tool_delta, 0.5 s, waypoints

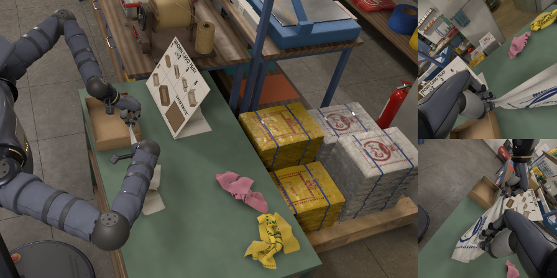R -117 1158 964, 4 100 3, -33 -1 94, 0, tips 15 35 125, 25 48 125, 6 49 126, -10 43 56, -22 42 51. L -166 1157 1178, 5 100 2, -93 6 -37, 0, tips 15 -36 124, 24 -47 125, 5 -40 121, -10 -43 56, -22 -42 51. Base. Camera 2270, 8 72 69, 99 -11 0

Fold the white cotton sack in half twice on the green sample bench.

R409494419502489513501t503525490i495489495m499487492r500500499l500500500 L505424419509501505500t503476490i496511495m499502498r500500500l501501500
